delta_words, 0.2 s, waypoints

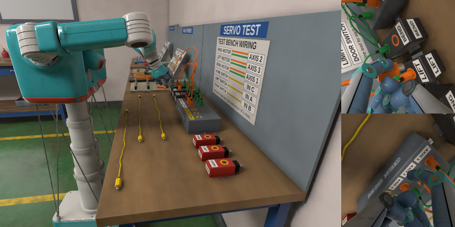R -18 277 998, 42 90 11, 90 -43 2, 0, tips 0 26 79, 25 0 124, 0 25 124, 16 0 92. L -12 280 1251, 64 66 -40, -77 54 -35, 0, tips 0 -26 79, 17 0 126, 0 -19 126, 14 0 92. Base. Camera 1256, 0 39 92, 100 0 0

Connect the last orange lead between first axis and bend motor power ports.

R left 3 down 2 near 22 tipnear 6 ccw 4 tipleft 3t500497506i500500500m500500500r505500490 L right 4 down 2 near 9 ccw 1 tipright 1t500502506i486500494m500514494r503500492
